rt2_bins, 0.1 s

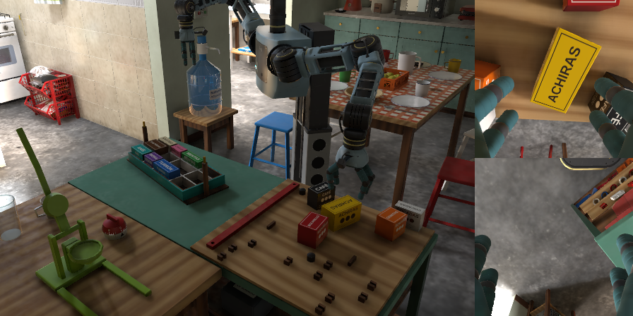R 384 -260 305, 0 0 -100, 0 100 0, 112, tips 19 -66 131, 19 66 131, -19 66 131, -19 -66 131. L 10 666 130, 1 -1 -100, 69 -72 1, 73, tips 18 45 131, 19 -44 131, -19 -44 131, -19 44 131. Base. Camera 505 1680 779, -15 -88 -45, -98 18 -2

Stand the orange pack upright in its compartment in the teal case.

0 128 128 128 128 128 128 0 128 128 128 128 128 128 128 128 128 128 128 128 112 140 126 128 129 117 87 128 128 128 128 128 128 128 128 128 128 128 128 128 128 128
